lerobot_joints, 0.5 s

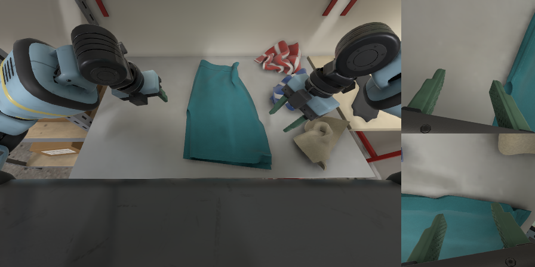R joints 105 61 -68 120 94 -92 -56, 436 -248 840, -6 19 -98, -91 -41 -2, 60. L joints 99 41 -62 123 61 -97 -104, 507 152 849, 36 -11 -93, 6 -99 14, 60. Torso joints 309. Base. Head 0 63. Camera 207 0 1189, 46 0 -89, 0 -100 0
{"right_j1.pos": 105.1, "right_j2.pos": 60.6, "right_j3.pos": -67.7, "right_j4.pos": 120.4, "right_j5.pos": 94.4, "right_j6.pos": -92.3, "right_j7.pos": -55.9, "right_grip.pos": 54, "left_j1.pos": 99.3, "left_j2.pos": 40.9, "left_j3.pos": -62.2, "left_j4.pos": 122.7, "left_j5.pos": 61.4, "left_j6.pos": -96.9, "left_j7.pos": -103.7, "left_grip.pos": 54, "t1.pos": 308.9, "forward.pos": 0.0, "left.pos": 0.0, "turn_left.pos": 0.0, "pan.pos": 0.1, "tilt.pos": 62.9}

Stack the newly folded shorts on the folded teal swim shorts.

{"right_j1.pos": 103.6, "right_j2.pos": 60.6, "right_j3.pos": -67.3, "right_j4.pos": 119.5, "right_j5.pos": 93.5, "right_j6.pos": -89.0, "right_j7.pos": -51.0, "right_grip.pos": 54, "left_j1.pos": 97.1, "left_j2.pos": 38.0, "left_j3.pos": -58.9, "left_j4.pos": 115.7, "left_j5.pos": 68.3, "left_j6.pos": -96.9, "left_j7.pos": -95.2, "left_grip.pos": 53, "t1.pos": 308.9, "forward.pos": 0.0, "left.pos": 0.0, "turn_left.pos": 0.0, "pan.pos": 0.1, "tilt.pos": 62.8}
